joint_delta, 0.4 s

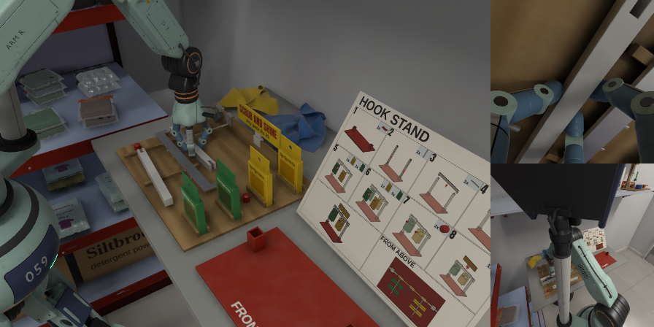R joints -61 44 100 -12 33 -157, 227 453 25, 0 0 -100, -67 -74 0, 25, tips 0 -18 147, 18 13 147, -18 13 147. Torso joints 280. Base. Camera 641 -471 672, -23 78 -58, 97 25 -4

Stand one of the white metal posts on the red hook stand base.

R498490504502506500485t500518490i494487495m506488495
